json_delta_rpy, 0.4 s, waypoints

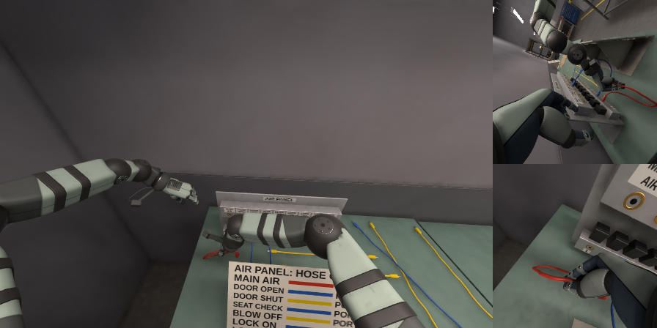R 461 147 927, -32 40 -86, 90 -16 -41, 0, tips 13 35 105, 20 42 106, 5 39 106, -8 35 50. L 532 265 1130, 26 -11 -96, 5 99 -10, 26, tips 13 -13 104, 13 -66 106, 5 -37 62, -8 -34 55. Base. Camera 143 12 1598, 81 9 -58, 11 -99 0

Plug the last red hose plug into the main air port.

{"right": {"position": {"x": 0.2, "y": 0.1, "z": 0.0}, "thumb": {"thumb_x": -0.1, "thumb_y": 6.8, "thumb_z": -2.1}, "index": {"index_x": -1.1, "index_y": -2.4, "index_z": -0.9}, "middle": {"middle_x": -0.3, "middle_y": -4.0, "middle_z": -2.0}, "ring": {"ring_x": 0.0, "ring_y": 0.0, "ring_z": -0.1}}, "left": {"position": {"x": -7.7, "y": 0.0, "z": 30.9}, "rotation": {"roll": -2.1, "pitch": -2.3, "yaw": 3.2}, "thumb": {"thumb_x": 0.0, "thumb_y": 0.2, "thumb_z": 0.2}, "index": {"index_x": 0.0, "index_y": -0.2, "index_z": -0.2}, "middle": {"middle_x": 0.0, "middle_y": 0.6, "middle_z": -0.6}, "ring": {"ring_x": 0.0, "ring_y": -0.2, "ring_z": -0.4}}, "base": {"forward": -0.1, "left": 0.0, "turn_left": 0.0}}
